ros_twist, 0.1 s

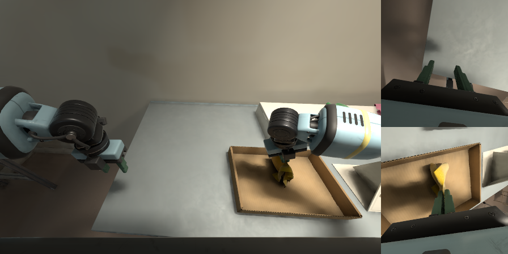R 438 -360 118, -1 -47 -88, -6 -88 47, 4. L 374 242 166, 0 0 -100, 0 -100 0, 50. Base. Head 0 46. Camera 166 0 570, 70 0 -72, 0 -100 0

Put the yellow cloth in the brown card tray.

right_twist: {linear: {x: 0.005, y: 0.069, z: -0.033}, angular: {x: 0.00, y: 0.00, z: 0.00}}
right_gripper: {position: 0.000}
left_twist: {linear: {x: 0.000, y: 0.000, z: 0.000}, angular: {x: 0.00, y: 0.00, z: 0.00}}
left_gripper: {position: 0.050}
cmd_vel: {linear: {x: 0.000, y: 0.000}, angular: {z: 0.00}}
head: {pan: 0.00, tilt: 0.00}
